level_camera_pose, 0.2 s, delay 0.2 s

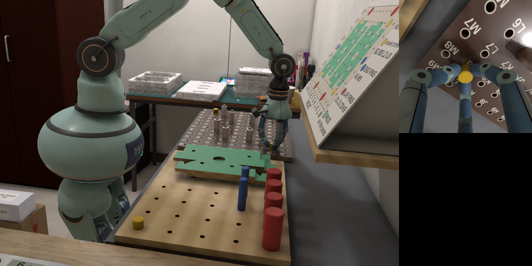R 249 396 1081, 0 100 0, -7 0 100, 15, tips 0 -16 146, 13 8 146, -13 7 146. Base. Camera 1311, 1 32 95, 100 -3 0
R562599520500600500493500600015t500500500i500500500m500500500 B500500500

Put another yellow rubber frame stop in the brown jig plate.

R562599520500600500493500600023t500495501i504502501m496502501
